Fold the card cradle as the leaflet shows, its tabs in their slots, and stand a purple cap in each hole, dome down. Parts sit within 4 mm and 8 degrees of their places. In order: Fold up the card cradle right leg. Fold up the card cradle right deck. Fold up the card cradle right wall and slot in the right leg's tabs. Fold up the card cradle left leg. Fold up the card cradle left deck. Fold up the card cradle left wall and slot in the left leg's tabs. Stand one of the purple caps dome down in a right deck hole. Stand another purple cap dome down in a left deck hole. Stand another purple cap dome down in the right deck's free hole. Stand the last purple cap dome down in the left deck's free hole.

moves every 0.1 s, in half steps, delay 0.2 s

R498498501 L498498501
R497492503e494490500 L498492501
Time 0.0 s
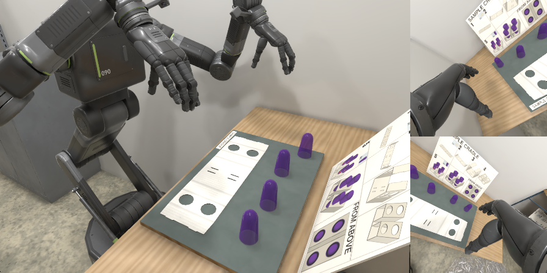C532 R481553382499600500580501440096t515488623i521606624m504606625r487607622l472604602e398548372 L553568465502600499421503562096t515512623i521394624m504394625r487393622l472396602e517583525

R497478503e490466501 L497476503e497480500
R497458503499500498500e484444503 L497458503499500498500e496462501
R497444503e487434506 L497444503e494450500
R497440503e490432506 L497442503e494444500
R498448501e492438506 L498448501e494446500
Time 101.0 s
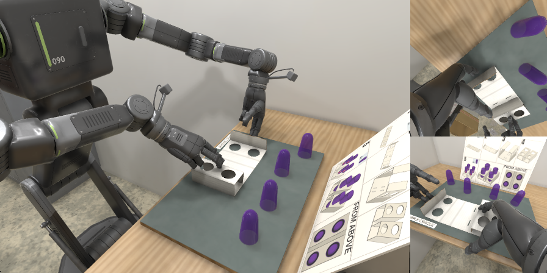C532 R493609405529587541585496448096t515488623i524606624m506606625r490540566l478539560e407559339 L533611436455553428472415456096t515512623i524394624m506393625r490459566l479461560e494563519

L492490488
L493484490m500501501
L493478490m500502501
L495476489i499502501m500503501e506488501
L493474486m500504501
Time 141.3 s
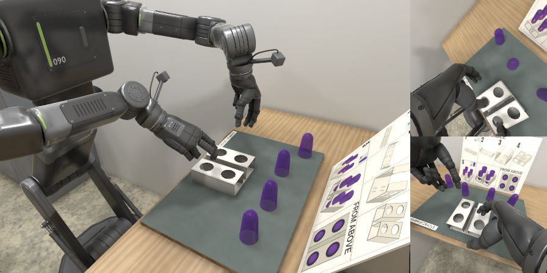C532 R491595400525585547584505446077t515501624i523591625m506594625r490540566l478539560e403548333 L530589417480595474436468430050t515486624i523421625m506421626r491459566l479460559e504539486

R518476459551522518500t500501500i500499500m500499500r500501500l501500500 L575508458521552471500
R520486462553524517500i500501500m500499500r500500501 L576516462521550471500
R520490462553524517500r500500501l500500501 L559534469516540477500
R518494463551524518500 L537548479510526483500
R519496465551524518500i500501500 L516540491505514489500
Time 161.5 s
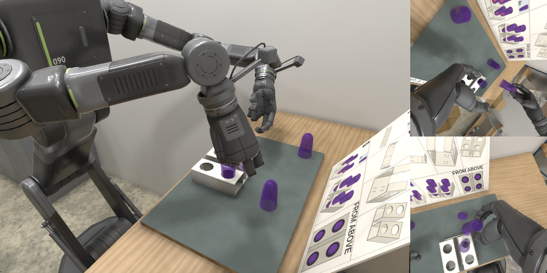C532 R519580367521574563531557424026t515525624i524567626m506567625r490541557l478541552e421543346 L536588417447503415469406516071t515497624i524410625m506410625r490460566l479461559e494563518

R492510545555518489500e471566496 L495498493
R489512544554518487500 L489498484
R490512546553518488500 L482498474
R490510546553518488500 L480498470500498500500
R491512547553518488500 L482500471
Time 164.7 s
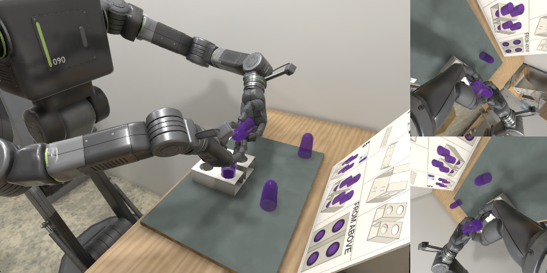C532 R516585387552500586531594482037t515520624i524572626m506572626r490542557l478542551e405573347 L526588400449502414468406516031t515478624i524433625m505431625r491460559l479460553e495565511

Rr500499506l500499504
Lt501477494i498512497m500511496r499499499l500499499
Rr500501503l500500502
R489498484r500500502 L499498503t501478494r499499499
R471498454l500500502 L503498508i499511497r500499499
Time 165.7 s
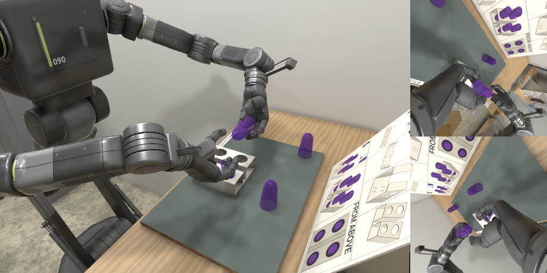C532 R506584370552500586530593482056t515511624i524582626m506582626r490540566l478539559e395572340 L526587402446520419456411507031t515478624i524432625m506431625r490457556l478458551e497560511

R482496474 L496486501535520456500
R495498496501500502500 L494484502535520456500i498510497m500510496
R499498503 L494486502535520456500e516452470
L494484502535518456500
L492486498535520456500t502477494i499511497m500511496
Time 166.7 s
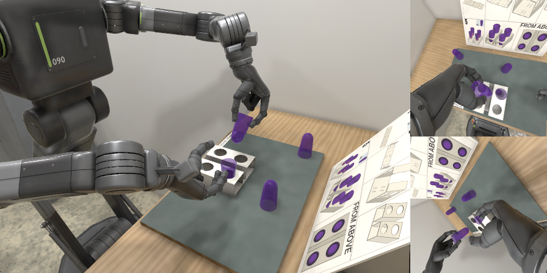C532 R501585362552500586530594482056t515511624i524582626m506582626r490540566l479539560e391572338 L525583404472592472405469493031t515478624i524433625m506431625r490457556l478458551e504539495

L488510501535520456500e498476455
L491530501530516462500e497492463
L492554503518510478500t502477494i498511497
L495558503508504490500
L498532504
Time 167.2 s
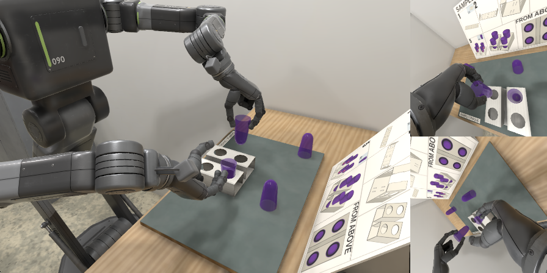C532 R501585362552500586530594482056t515511624i524582626m506582626r490540566l479539560e391571338 L524588404502600500400502504031t515478624i524433625m506431625r490457556l478458551e504537486

hold
hold
hold
hold
hold
L501498502
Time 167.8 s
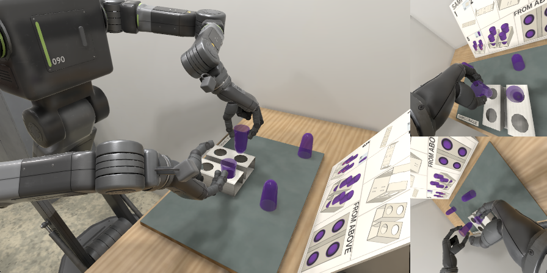C532 R501585362552500586530594482056t515511624i524582626m506582626r490540566l479539560e391571338 L524593405503600500400503504031t515478624i524433625m506431625r490457556l478458551e504539486

R499498503
hold
L499498503
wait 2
L498514501501500497500
L500534500502500496500
L500552500
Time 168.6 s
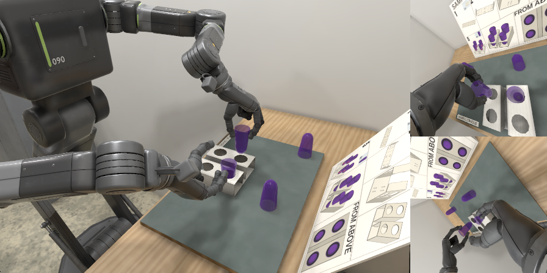C532 R501585362552500586530594482056t515511624i524582626m506582626r490540566l479539560e391571338 L525593405503600500400503504031t515478624i524433625m506431625r490457556l478458551e503539486

L498556501
L497550502499500498500e495522493
L497538502
L497522502
L499514503
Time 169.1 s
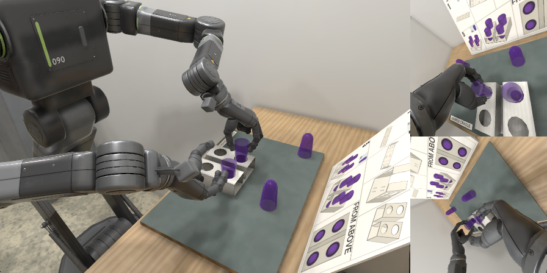C532 R502585362552500586530594482056t515511624i524582626m506582626r490540566l479539560e391572338 L525605404505600501400505504031t515478624i524433625m506431625r490457556l478458551e502545484

Lt503477494m500511496
hold
hold
Rt500503500i500497500m500497500 Lt502483496i498509498m500508497
Rt500505500i500498500m500497499 Lt500494499i499503499m500503499
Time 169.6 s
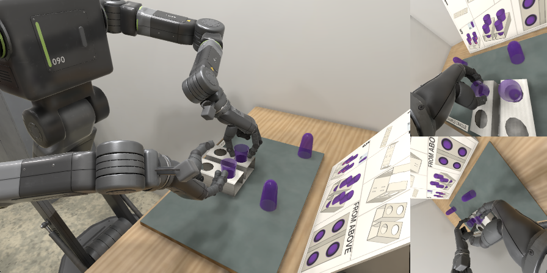C532 R501585362552500586530594482056t515511624i524582626m506582626r490540566l479539560e391572338 L525608405505600501400505504031t515478624i524433625m506431625r490457556l478458551e502546484

Rt500502500 Lt500501500i500499500m500499500
Rt500505499i500497499m500497499 Lt500501500m500499500
Rt500499500i500499500m501500500 Lt500501500i500498500m500498500
Rt500499500 Lt500502500i500498500m500498500
Rm500501500 Lt500505500i500493500m500494500r500501501l500501501
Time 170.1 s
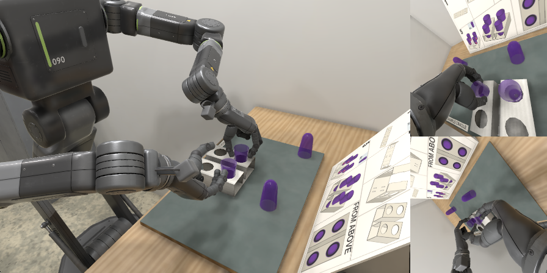C532 R501585362552500586530594482047t515517624i524578625m506578625r490540566l479539560e391572338 L525608404505600501400505504036t515481624i524431626m506429625r490457556l478458551e502546484

Lt500507500i500491500m500492500r500503503l500500503
Lt500504500r500502506l500501504
Lt500501500l501502506
R501498509 L498494501r500500503l501503504
R519498538 L498472501r500500502l500501502
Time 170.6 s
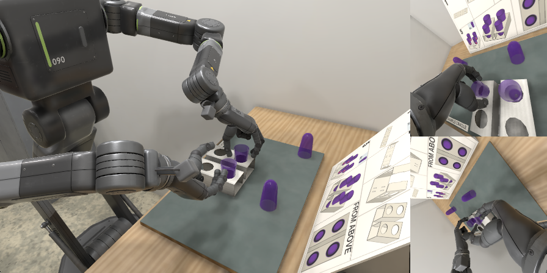C532 R501585362552500586530594482050t515514624i524579626m506579625r490540566l479539560e391572338 L525608405505600501400505504051t515487624i524421626m506421625r490460561l478459556e502546484

R534498567 L501444502r500500502l500500502
R528496558499500498500 L512414506r500500502
L526404513r500500502e510446515
R499498503 L559422522r500500502l501501501
R497498499 L588456532501500502500
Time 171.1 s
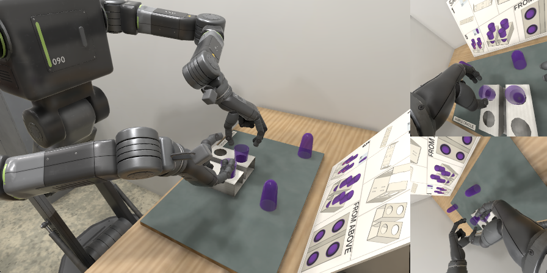C532 R507585372552500586530594482050t515514624i524579626m506579625r490540566l479539560e395572340 L528594406505600501400505504050t515486624i524421626m506420625r490460564l478460559e504539486

L611482540499500503500
L612490542
L612496546
L611500548500500500500e501496512
L609506546e500498500
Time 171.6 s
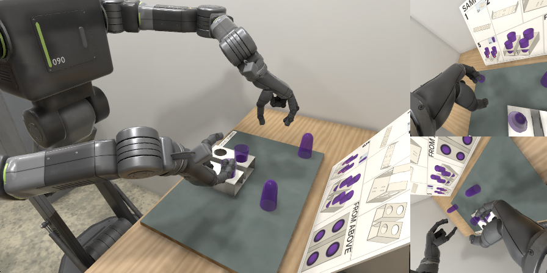C532 R507585372552500585530594482050t515514624i524579626m506579625r490540566l479539560e395573340 L553588415504600501400504504050t515486624i524421626m506420625r490460566l479461560e505536494

L604512542e499504488
L580530532500500500500
L551544521
L520534508499500498500
hold
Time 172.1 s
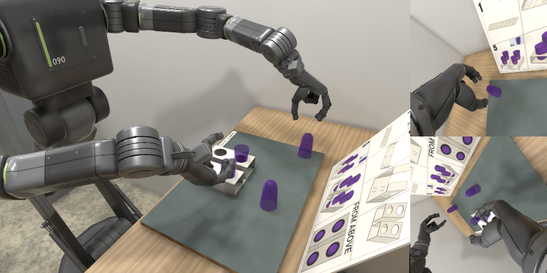C532 R507585372552500585530594482050t515514624i524579626m506579625r490540566l479539560e395572340 L576594424502600501400502504050t515486624i524421626m506420625r490460566l479461560e504538491

hold
hold
hold
hold
hold
L497498499
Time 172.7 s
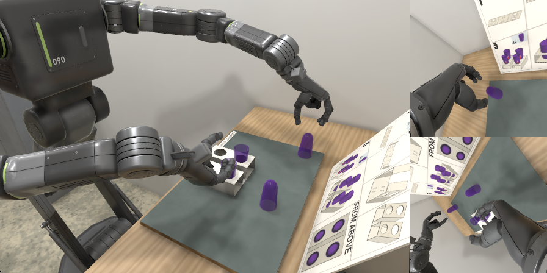C532 R507585372552500586530594482050t515514624i524579626m506579625r490540566l479539560e395572340 L577596424503600501400503504050t515486624i524421626m506420625r490460566l479461560e504539491

hold
L497498499
L497498499
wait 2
Rt500494500i500506500m500505501 L499512496
Rt500489500i500511500m500511501 L499528491
Rm500510500 L499546491
L499552496
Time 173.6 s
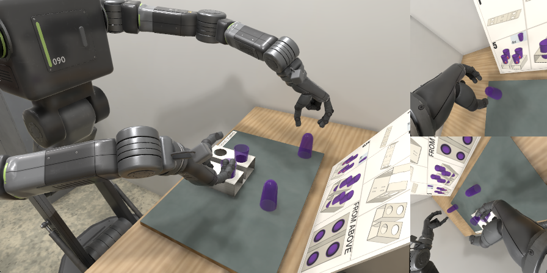C532 R507585372552500586530594482060t515509624i524585626m506585626r490540566l479539560e395572340 L577598423503600501400503504050t515486624i524421626m506420625r490460566l479461560e504540489

L499550498
L500538500
L498520501
L498506501
hold
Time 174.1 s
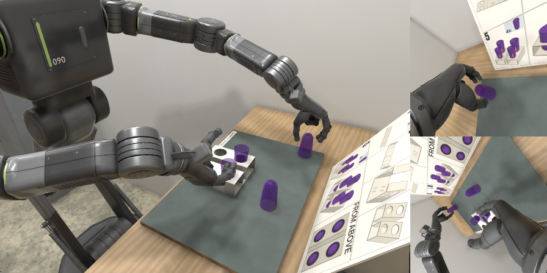C532 R507585372552500586530594482071t515504624i524590626m506590625r490540566l479539560e395572340 L578610422503600501400503504050t515486624i524421626m506420625r490460566l479461560e502546486

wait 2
Lt500494500i500506500m500506500
Lt500489500i500511500m500511500
Lt500488500i500512500m500512500
Lt500490500i500506500m500507500
Lt500496500i500505500m500505500
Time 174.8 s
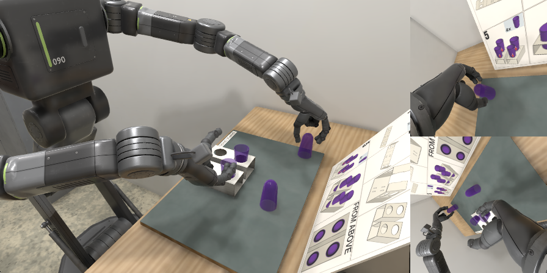C532 R507585372552500585530594482071t515504624i524590626m506590625r490540566l479539560e395572340 L578610422503600501400503504035t515479625i524429626m506428625r490460566l479461560e502546486

Lt500497499i499503499m500502499
Lt501490497i499506498m500505498r500499498l500500498
Lt501483495i499508498m500507497r500500497l501500497
L497472499t501483495r500500497
L496426498t501483495i499509498m500509497r500500497l501500497e508462509
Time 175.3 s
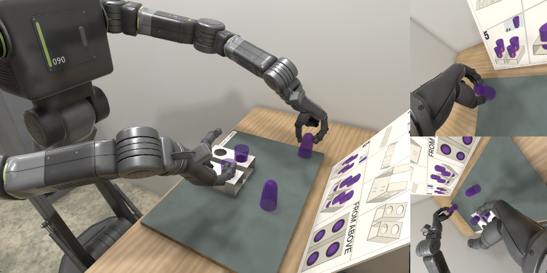C532 R507585372552500586530594482071t515504624i524590626m506590625r490540566l479539560e395572340 L578610422503600501400503504028t515476624i524433625m506432625r490460565l479461559e502546486

L493388497496498505500r500500497e509446516
L483382497492496510500r500500497l500500497e509444513
L470402492483492521500r500500497
L455432485476486531500
L446464481470484540500t501483496r500499498l500499498
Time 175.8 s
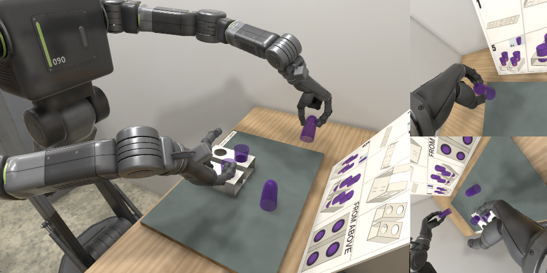C532 R507584372552500586530594482071t515504624i524590626m506590625r490540566l479539560e395572340 L576589421499600497400499502027t515475624i524433626m506432625r490460560l479461555e504535490

L444482478467482544500
L445494480466482545500
L444500478466482543500r499499499l500499499
L443502481466482543500
L443504481466482543500
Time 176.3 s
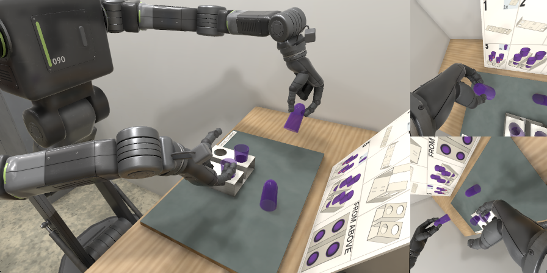C532 R507585372552500586530594482071t515504624i524590626m506590625r490540566l479539560e395572340 L562583415468589468407463493027t515475624i524434626m506433625r491459558l479460552e504537494

L444506483467482544500r500499499l500499499e495530525
L442510479467482544500
R502498506 L443512481466482543500
R507498517 L440512480466482543500
R513498525 L439510482466482543500
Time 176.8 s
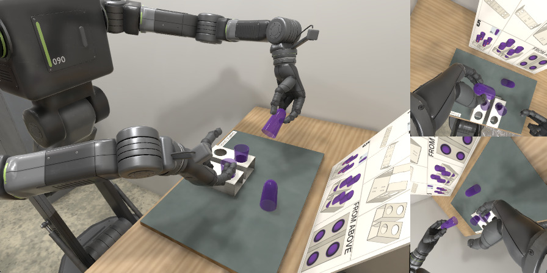C532 R507585372552500585530594482071t515504624i524590626m506590625r490540566l479539560e395572340 L547585409447559439429430495027t515475624i524434626m506433625r490458556l478459551e503546501

R514498527 L438510477466482543500
R514498524 L437512476466482543500
R514500527 L437512476466482543500
R513500525 L447508483473486535500
R510498522 L473502492485492517500
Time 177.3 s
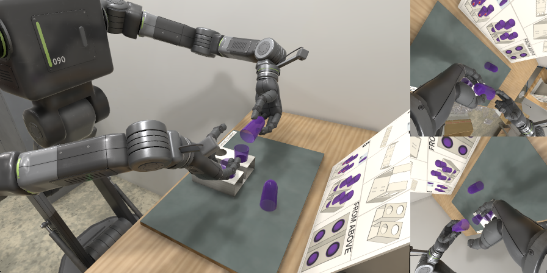C532 R510585378552500586530594482071t515504624i524590626m506590625r490540566l479539560e400573343 L531587403444517419459409510027t515475624i524434626m506433625r490458556l478459551e498561509

R507496514 L492498498
Le503494501
hold
hold
hold
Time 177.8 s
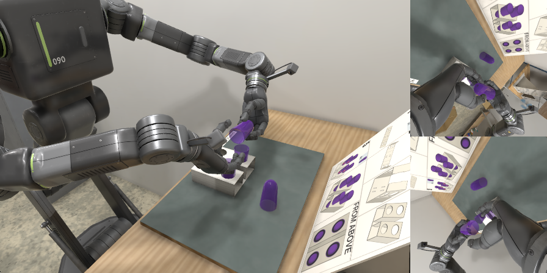C532 R513585382552500586530594482071t515504624i524590626m506590625r490540566l479539560e402573344 L527588401448502415469406517027t515475624i524434626m506433625r490458556l478459551e496563512

hold
hold
R496498501
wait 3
R514496524497502502500t500506500i500496500m500494500
R529496546493504505500t500512500i500490500m500489500
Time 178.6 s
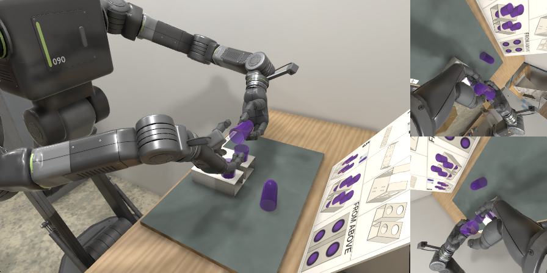C532 R513585382552500586530594482071t515504624i524590626m506590625r490540566l479539560e401573344 L527588401448502415469406516027t515475624i524434626m506433625r490458556l478459551e496563511

R525494543t500512500i500490500m500488500
R510498518497502502500t500511500i500489500m500488500
Rt500510500i500488500m500488500
Rt500509500i500489500m500490500
Rt501500500m500495500
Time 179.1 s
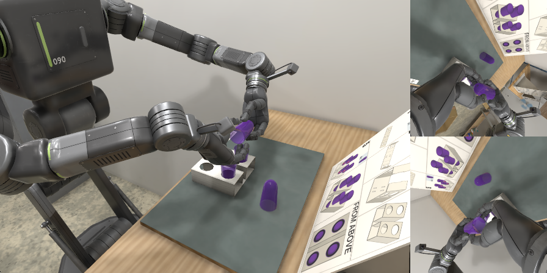C532 R517585389553504584528594478043t515518624i524577626m506575625r490540566l479539560e407571347 L527588401448502415469406517027t515475624i524434626m506433625r490458556l478459551e496563511

Rt501503499i499498499m500499499
Rt501514497i499494498m500495498r500500498l500500498
Rt502524494i498491497m500491497r500500497 Lt500492498i499505499m500504499
R496496498t502525493i499489497m500490496l501500497 Lt499500500i500501500m500501500
Rt502526493i499487497m499488496r500500497 Lt500501500i500499500m500499500
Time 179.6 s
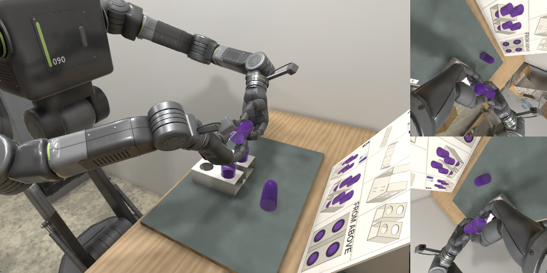C532 R517585389553504584528594478033t515521624i524569625m506569625r490540565l479539559e407571347 L527588401448502415469406516027t516475624i524433626m506433625r490458556l478459551e496563511

Rr500500497l501501497 Lt500501500i500498500m500498500
Rr500500497 Lt500501500i500497500m500498500
Rm500488496r500500497l500500498 Lt500502500i500497500m500497500
Rr500500497l500500498 Lt500508500i500491500m500492500r500500503l500500502
Lt500512500i500487500m500488500r500501504l500501503
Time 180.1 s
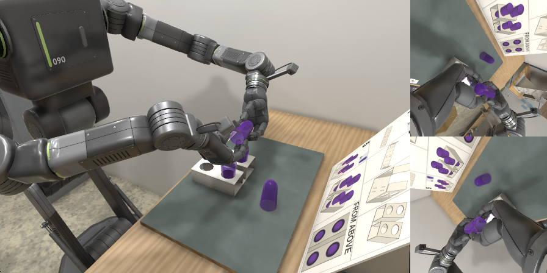C532 R517584388553504584528594478032t515522624i524569625m506569625r491540560l479540555e406571347 L527588401448502415469406517032t515477624i524431626m506430626r490458556l478459551e496563511

Lt500509500r500503505l501502506
Rr499501499l500501499 Lr500501506
Li499499500l500500503
Lr500499503l500500502
R495498496r500501499l500501499 L507498514r500500502l500500502
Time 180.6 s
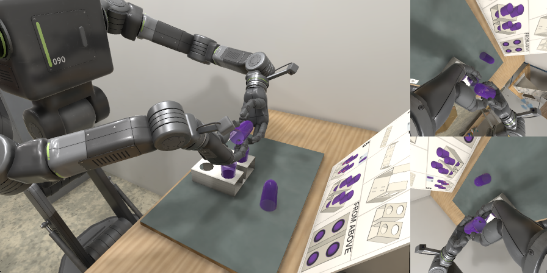C532 R517584388553504584528594478032t515522624i525569625m506569625r490540558l479540552e406571347 L527588401448502415469406517055t515488624i524417626m506418626r490460563l479461557e496563511

R492498491 L527498542
R485496493488496504500 L544498571
R480490502467492513500r500502499 L557500589
R476482511449488518500 L555498591
R475480513444486521500 L548498581
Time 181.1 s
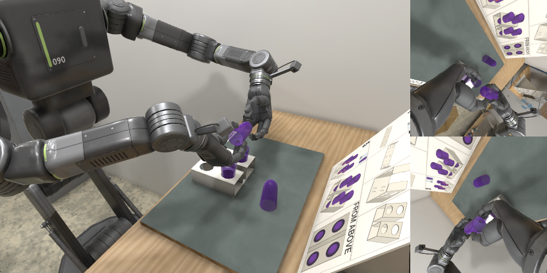C532 R515584387552509585526593474032t515522624i525569625m506569625r490541557l478541551e407568344 L533588411448503415469406516056t515488624i523418626m506418626r490460566l478460559e495562517

R473482514443486523500 L531498556
R474482515443486523500e548438510 L515498526
R474484515442486521500
R475486517444486521500 L496496498
R475486517443486523500
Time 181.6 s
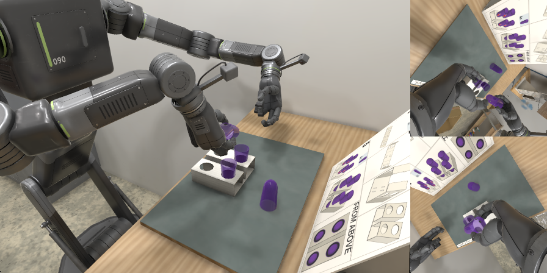C532 R509582391536557573516574434032t515522624i525569625m506569625r490543556l478541551e417552344 L542588425448502415469406517056t515488624i523418626m506417626r490460566l478460559e495561520

R476488519443486523500
R476490519443486523500
R476494521443486523500
R474500523444486521500
R474508523442484521500
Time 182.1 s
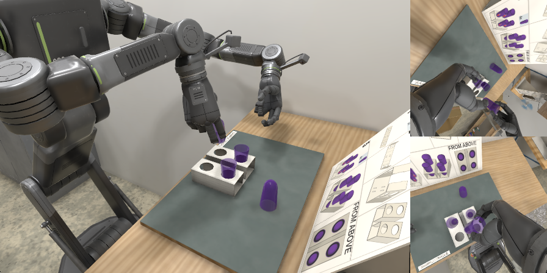C532 R504580396515591538515536408032t515522624i525569625m506569625r490543556l478541551e430538355 L542588425448502415469406517056t515488624i523418626m506417626r490460566l478460559e495561520

R477530516452488519500
R484556511469492512500
R489560502
R494534499497498502500
R496506498500500500500
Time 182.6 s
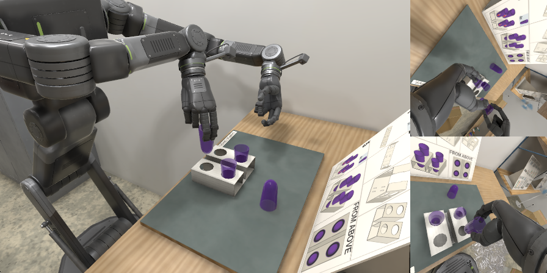C532 R499589400499600501522502402032t515522624i525569625m506569625r490543556l478541551e437536367 L542588426448502415469406517056t515488624i523418626m506417626r490460566l478460559e495561520

L497496499
hold
R497500499t503525493i497487496
R499514498499500498500
R498532497498500497500
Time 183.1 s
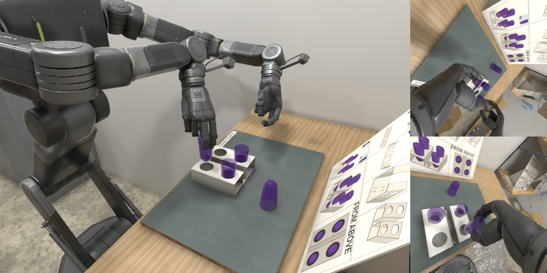C532 R498591400499600501522501402032t515522624i525569625m506569625r490543556l478541551e437537367 L542588425448502415469406517056t515488624i523418626m506417626r490460566l478460559e495561520

R498546497
R497552499
R497548499
R497540502e497534509
R497524499e497530507
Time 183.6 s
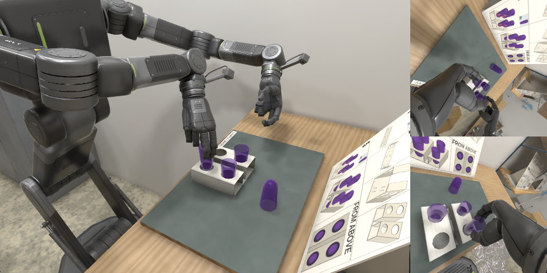C532 R499602399500600500522500402032t515522624i524569625m506569625r490543556l478541551e437542368 L542588425448502415469406517056t515488624i523418626m506417626r490460566l478460559e495561520

R496514501e495526503
hold
hold
hold
Rt502519495i499490498m500491497 Lt500497500i500502500m500503500
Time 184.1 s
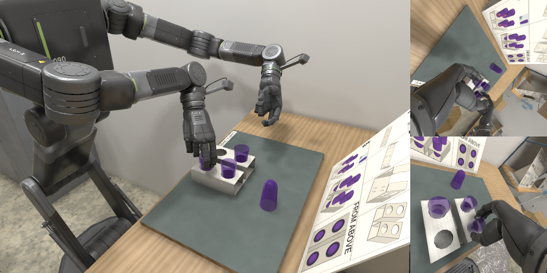C532 R499607399500600500522500402032t515522624i524569625m506569625r490543556l478541551e436547368 L542588425448502415469406517056t515488624i523418626m506418626r490460566l478460559e495561520

Rt500507499i500497499m500497499 Li500501500m500502500
Rt500499500i500501500m500501500 Lt500491499i500504499m500505499r500500499l501500499
Rt500499500m500501500 Lt500499500i500501500m500502500r500500501l501501500
Rt500499500i499502500m500502500 Li500501500
Rt500498500i500502500m500502500 Lm500499500r500500501l500500501
Rt500495500i500506500m500506500r500499501l500499501
Rt500494500i500507500m500508500r500499502l500499504
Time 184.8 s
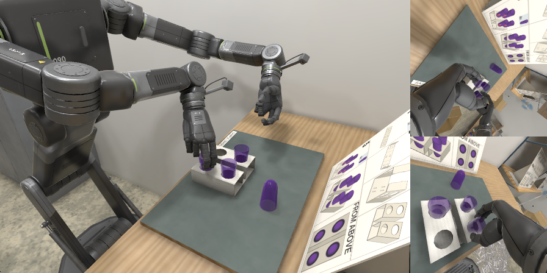C532 R499607399500600500522500402037t515519624i523571625m506571625r490543556l478541551e436547368 L542588425448502415469406517049t515485624i523420626m506421626r490460566l479461559e495561520

Rt500496500i500506500r500498506l500499503
Rr500499504l501499506
R497494499r500497504 L494498495
R496470498r500498503l501499504 L473498468
R498442497r500499503 L453500443e502504492
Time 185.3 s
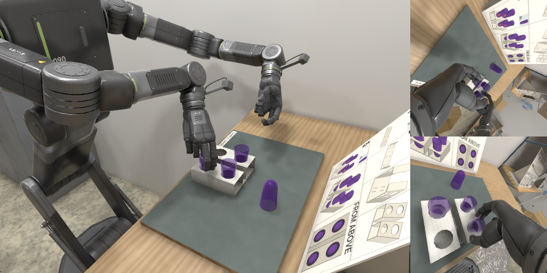C532 R499607399500600500522500402050t515514624i524579625m506579625r490541561l478540557e436547368 L542588425448502415469406517050t515485624i523420626m506421625r490460566l479461560e495561520

R508414490500496500500 L459498451
R521404481500488500500
R553422461500472500500r500501501e504428488
R584456442501460502500r500501501e502442492
R602484430501452502500r500501501e501478497
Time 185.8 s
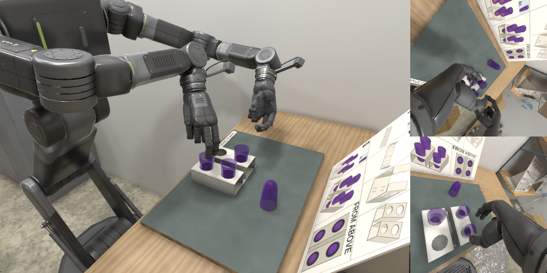C532 R502590397500600500528500404050t515514624i524579625m506579625r490539564l479539559e437535365 L536588417448502415469406517050t515485624i523420626m506421625r490460566l479461560e495561519

R606498424500450500500e499506503
R602508422500448500500e506516513 L496498498
R595518427499452498500
R572534446501462497500
R544546469501476497500
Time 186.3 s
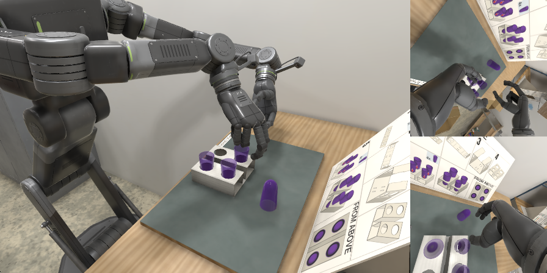C532 R527587379497600500564502423050t515514624i524579625m506579625r490540566l479539559e438534367 L536588417448502415469406516050t515485624i523420626m506421625r490460566l479461560e495561519

R520536486501488497500
R505516497
hold
R494500499499500498500
hold
